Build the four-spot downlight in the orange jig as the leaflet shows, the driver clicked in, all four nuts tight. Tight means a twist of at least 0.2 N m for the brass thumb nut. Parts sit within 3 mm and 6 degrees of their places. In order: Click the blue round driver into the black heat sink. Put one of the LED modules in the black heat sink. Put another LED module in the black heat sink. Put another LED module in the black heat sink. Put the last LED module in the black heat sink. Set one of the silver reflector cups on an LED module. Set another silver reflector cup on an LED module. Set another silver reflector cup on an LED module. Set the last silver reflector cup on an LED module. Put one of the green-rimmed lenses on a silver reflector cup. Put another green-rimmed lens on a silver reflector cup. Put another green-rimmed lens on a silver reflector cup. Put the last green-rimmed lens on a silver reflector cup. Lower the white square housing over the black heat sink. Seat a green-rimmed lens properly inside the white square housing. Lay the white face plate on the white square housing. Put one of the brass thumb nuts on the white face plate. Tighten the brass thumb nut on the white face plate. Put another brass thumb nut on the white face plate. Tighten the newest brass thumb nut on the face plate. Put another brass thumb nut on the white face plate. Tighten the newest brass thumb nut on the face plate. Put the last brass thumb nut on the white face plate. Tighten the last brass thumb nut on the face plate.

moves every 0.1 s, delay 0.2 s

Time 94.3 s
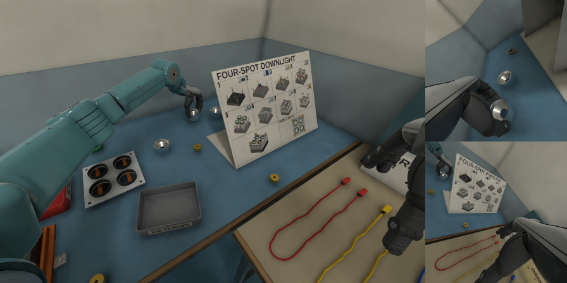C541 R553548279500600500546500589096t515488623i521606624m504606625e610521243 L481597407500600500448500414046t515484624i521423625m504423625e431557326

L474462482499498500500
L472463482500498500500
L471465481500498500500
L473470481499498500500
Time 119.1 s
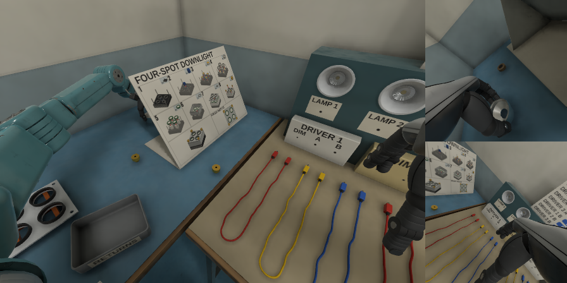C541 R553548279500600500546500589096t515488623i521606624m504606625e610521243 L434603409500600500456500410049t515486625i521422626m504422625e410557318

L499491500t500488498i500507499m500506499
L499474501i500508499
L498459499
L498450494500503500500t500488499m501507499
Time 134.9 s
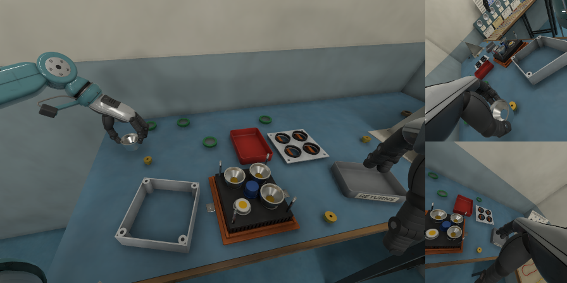C541 R553548279500600500546500589096t515488623i521606624m504606625e610521243 L442585347500600500400500493046t515486624i521425625m504424625e380540289

L546489472499512499500
L546490472499512499500
L546492473500512500500e520504526
L547494472500512500500
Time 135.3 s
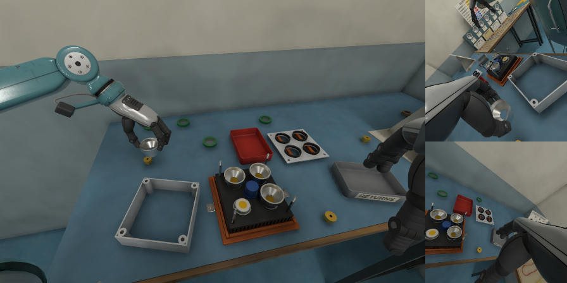C541 R553548279500600500546500589096t515488623i521606624m504606625e610521243 L463580334500600500401500512045t516485624i522426625m504424625e386543299

L547495473500512499500
L546497474499512499500t500489499i499505499
L545497474500512499500m500504499
L545498472500512500500t499490499e540502528
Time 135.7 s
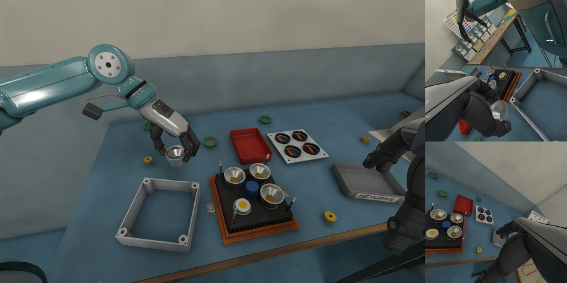C541 R553549280500600500546500589096t515488623i521606624m504606625e610522243 L481578324499600500404499527045t516485624i522426625m504424625e394545308

L546500471500511500500i500505499e543501526
L546503472500511499500t500489499e547503523
L544508474500511499500e546505519
L539513476500511499500
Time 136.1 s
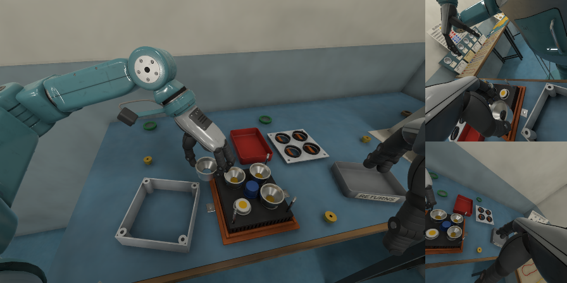C541 R553548279500600500546500589096t515488623i521606624m504606625e610521243 L500577313499600500410499543045t515485624i521426625m504424625e411546320

L530516481500509499500
L518518488499506500500
L508516495500503500500
L502510499
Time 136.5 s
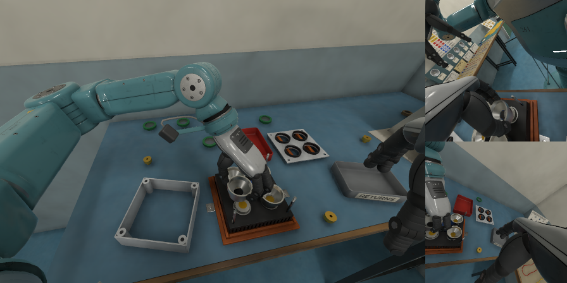C541 R553548279500600500546500589096t515488623i521606624m504606625e610521243 L516581303500600500418500557045t515485624i521426625m504423625e429549327

L500504500
L500502500
hold
hold
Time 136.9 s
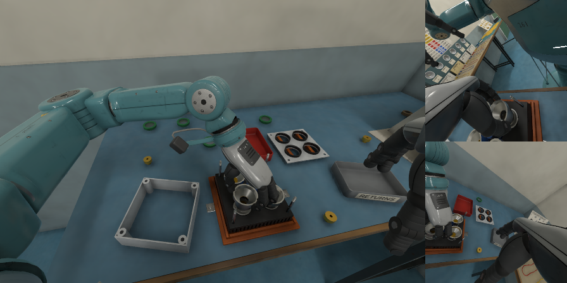C541 R553548279500600500546500589096t515488623i521606624m504606625e610521243 L519586301500600500419500559045t515485624i521426625m504423625e432551327

hold
L499502499
L498504499
L498505500
L499505501
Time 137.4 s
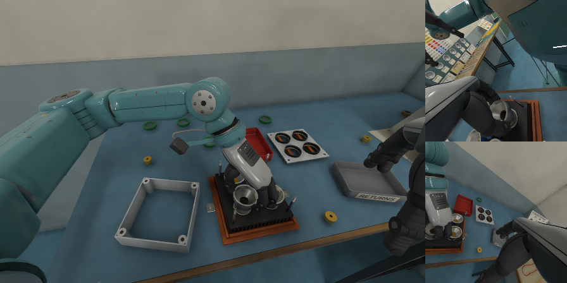C541 R553548279500600500546500589096t515488623i521606624m504606625e610521243 L518587301500600500419500559045t515485624i521426625m504423625e431552327

L500505501
L500505501
L500504500
L500503500
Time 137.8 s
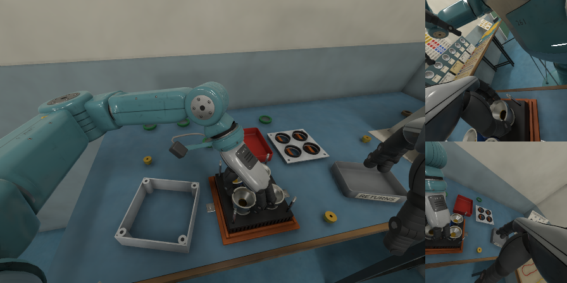C541 R553548279500600500546500589096t515488623i521606624m504606625e610521243 L518589301500600500419500559045t515485624i521426625m504423625e431552327

hold
hold
hold
Lt500494500i500503500m500503500
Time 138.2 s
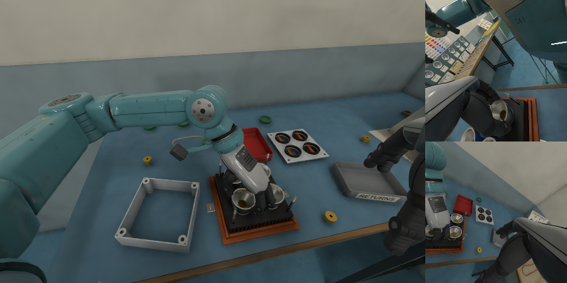C541 R553548279500600500546500589096t515488623i521606624m504606625e610521243 L518590301500600500419500559045t515485624i521426625m504423625e431553326

L500501500t500499500i500501500m500501500
Lt500501500i500499500m500499500
Lt500501500i500498500m500498500
Lt500502500i500497500m500497500
Lt500503500i500497500m500497500
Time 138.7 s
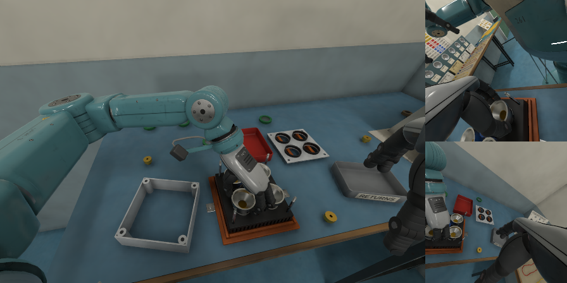C541 R553548279500600500546500589096t515488623i521606624m504606625e610521243 L518590301500600500419500559048t515487625i522425625m503422625e431553326

Lt500507500i500491500m500493500
Lt500504500
Lm501496500
hold
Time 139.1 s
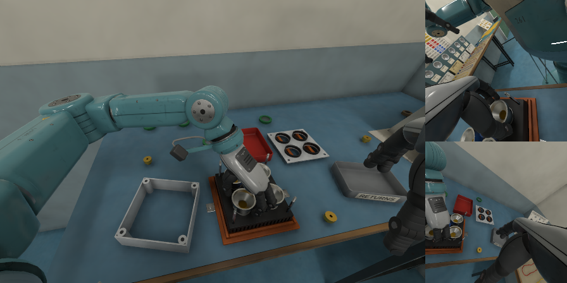C541 R553548279500600500546500589096t515488623i521606624m504606625e610521243 L518590301500600500419500559059t515491625i522418626m503417625e430553326

hold
L500499500
L500498500
hold
L500498499
L500497499
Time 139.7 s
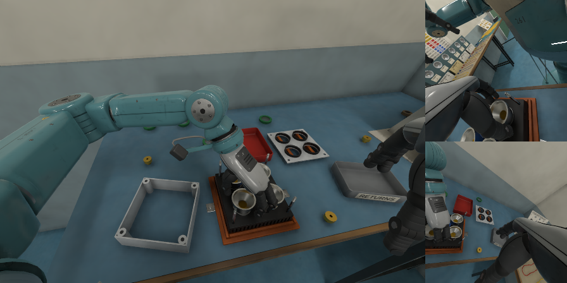C541 R553548279500600500546500589096t515488623i521606624m504606625e610521243 L518590302500600500419500559062t515492625i522415625m504415625e431553326

L501490501
L502478505499499500500
L504473517500498500500t500505500i499494500m500494500
L506476533500496500500t500506500e504486502
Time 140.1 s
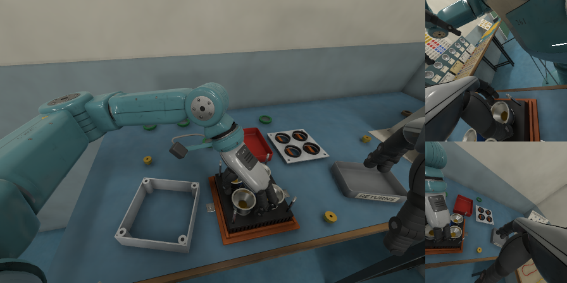C541 R553548279500600500546500589096t515488623i521606624m504606625e610521243 L518587302500600500419500559062t515492625i522415625m504415625e431551327

L506486545500495500500e504490501
L504496549500495500500
L500504550500496500500
L495509550500495500500
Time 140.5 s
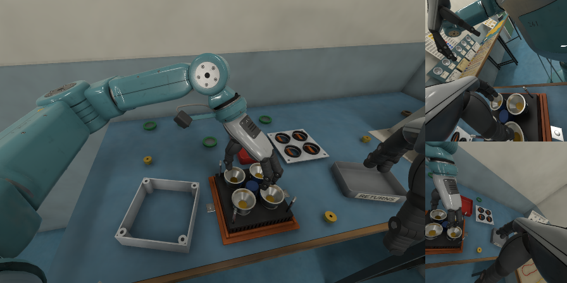C541 R553548279500600500546500589096t515488623i521606624m504606625e610521243 L520579314500600500416500554073t515497625i521409625m504409625e433548327

L491511549501495500500
L488513548501495500500
L486515547501495500500
L482516545501495500500
